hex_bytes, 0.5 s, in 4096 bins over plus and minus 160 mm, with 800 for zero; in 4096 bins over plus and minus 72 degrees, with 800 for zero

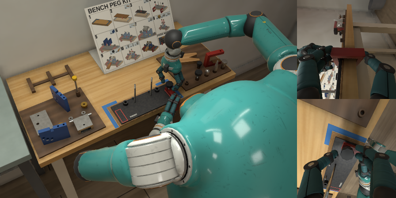R 115 875 851, 1 100 1, 82 0 -58, 43, tips 0 -31 145, 12 30 146, -12 30 147. L 146 940 796, 43 0 90, -1 100 0, 70, tips 0 47 146, 12 -40 147, -12 -40 146. Base. Camera 934, 2 75 66, 100 -3 0

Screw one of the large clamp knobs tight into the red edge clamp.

7F27FE80480680154CCA080084F7FF8007B67FF8007A07FF8008008008008008008EB800800800800800800800800800800800800
